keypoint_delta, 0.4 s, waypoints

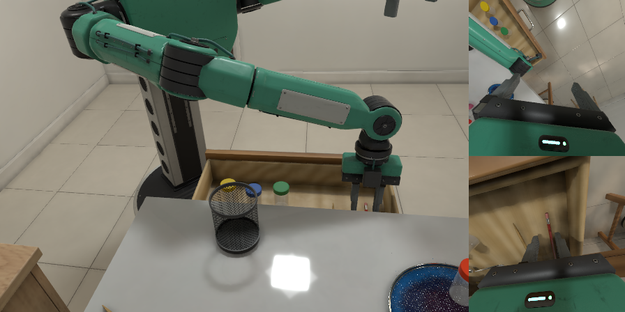R 233 581 553, -4 98 -17, 97 0 -22, 34. L 306 193 681, 0 100 0, 83 0 57, 110. Camera 616, -6 60 80, 100 9 0

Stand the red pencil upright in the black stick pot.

R503513493505500500496500502 L500500500500500500500500500
